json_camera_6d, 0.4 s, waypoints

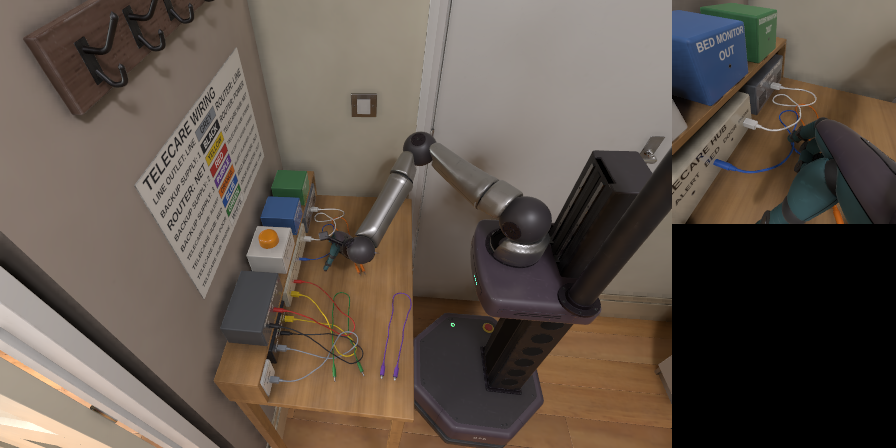R -24 97 1239, -45 56 70, 13 -74 67, 71, tips 15 -12 123, 15 106 124, 6 43 74, -10 40 66, -22 39 60. Base. Camera 1845, -6 -68 -73
{"arm": {"position": [-0.024, 0.097, 1.239], "rotation": [-0.885, -0.387, -0.261, 0.125, -0.735, 0.666], "gripper": 0.071, "thumb": [0.015, -0.012, 0.123], "index": [0.015, 0.106, 0.124], "middle": [0.006, 0.043, 0.074], "ring": [-0.010, 0.040, 0.066], "little": [-0.022, 0.039, 0.060]}, "base": [0.000, 0.000, 0.000]}

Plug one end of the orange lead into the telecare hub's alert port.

{"arm": {"position": [0.009, 0.080, 1.222], "rotation": [-0.877, -0.189, -0.442, -0.186, -0.715, 0.674], "gripper": 0.041, "thumb": [0.015, 0.012, 0.125], "index": [0.015, 0.085, 0.126], "middle": [0.007, 0.043, 0.074], "ring": [-0.010, 0.041, 0.066], "little": [-0.021, 0.039, 0.060]}, "base": [0.000, 0.000, 0.000]}
